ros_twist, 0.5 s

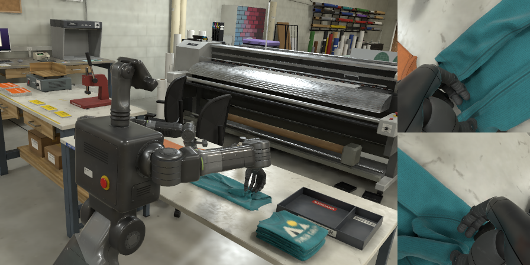R 606 -157 44, -34 -1 -94, 94 1 -34, 29, tips 15 25 124, 21 69 125, 4 69 125, -13 68 121, -27 71 109. L 554 150 30, -34 0 -94, -94 -1 34, 29, tips 15 -25 124, 21 -69 125, 4 -69 125, -13 -69 122, -28 -71 109. Base. Camera -656 -939 778, 71 63 -31, 67 -74 6

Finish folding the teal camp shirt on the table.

right_twist: {linear: {x: 0.001, y: -0.006, z: 0.055}, angular: {x: 0.02, y: -0.18, z: 0.03}}
right_gripper: {position: 0.028}
right_thumb: {thumb_x: 0.000, thumb_y: 0.000, thumb_z: 0.000}
right_index: {index_x: 0.000, index_y: 0.000, index_z: 0.000}
right_middle: {middle_x: 0.000, middle_y: 0.000, middle_z: 0.000}
right_ring: {ring_x: 0.000, ring_y: 0.000, ring_z: 0.000}
right_little: {little_x: 0.000, little_y: 0.000, little_z: 0.000}
left_twist: {linear: {x: 0.000, y: -0.005, z: 0.051}, angular: {x: -0.02, y: -0.19, z: -0.03}}
left_gripper: {position: 0.029}
left_thumb: {thumb_x: 0.000, thumb_y: 0.000, thumb_z: 0.000}
left_index: {index_x: 0.000, index_y: 0.000, index_z: 0.000}
left_middle: {middle_x: 0.000, middle_y: 0.000, middle_z: 0.000}
left_ring: {ring_x: 0.000, ring_y: 0.000, ring_z: 0.000}
left_little: {little_x: 0.000, little_y: 0.000, little_z: 0.000}
cmd_vel: {linear: {x: 0.000, y: 0.000}, angular: {z: 0.000}}
